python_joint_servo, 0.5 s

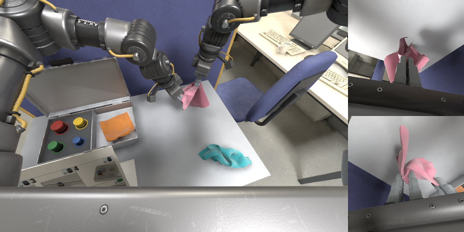R joints 116 14 -120 92 -58 24 98, 566 -104 201, 3 13 -99, -95 30 1, 12. L joints 103 12 -104 108 -55 -7 126, 514 -23 166, 23 -38 -90, 86 51 0, 3. Torso joints 715. Base. Head 0 56. Camera 121 0 599, 56 0 -83, 0 -100 0
right.servo_j([2.023, 0.248, -2.086, 1.611, -1.007, 0.418, 1.707])
right.gripper.move(0.012)
left.servo_j([1.796, 0.215, -1.813, 1.881, -0.953, -0.120, 2.198])
left.gripper.move(0.003)
torso.move(0.715)
base.move(0.000, 0.000, 0.000)
head.move(-0.002, 0.981)

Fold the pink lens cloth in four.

right.servo_j([1.979, 0.258, -2.127, 1.649, -0.904, 0.381, 1.513])
right.gripper.move(0.007)
left.servo_j([1.840, 0.152, -1.843, 1.799, -1.069, 0.066, 2.166])
left.gripper.move(0.001)
torso.move(0.714)
